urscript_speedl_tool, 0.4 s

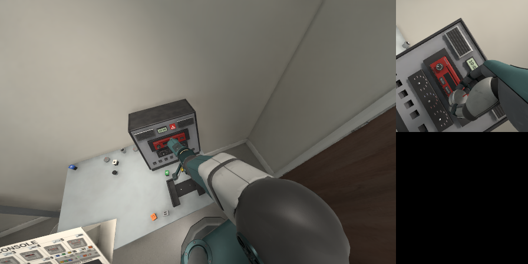R -117 612 340, -8 91 42, -63 -37 68, 28, tips 14 24 124, 21 66 125, 4 68 125. Base. Head 60 54. Camera 889, 0 81 59, 100 0 0

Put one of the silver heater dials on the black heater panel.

speedl(in_tool([0.108, -0.022, 0.099, -1.00, -0.25, -0.11]), a=5)
rq_move(221)
set_thumb([0.001, 0.011, -0.004])
set_index([0.000, -0.006, -0.004])
set_middle([0.001, -0.003, -0.003])
set_base([0.000, 0.000, 0.000])
set_head([0.00, 0.00])
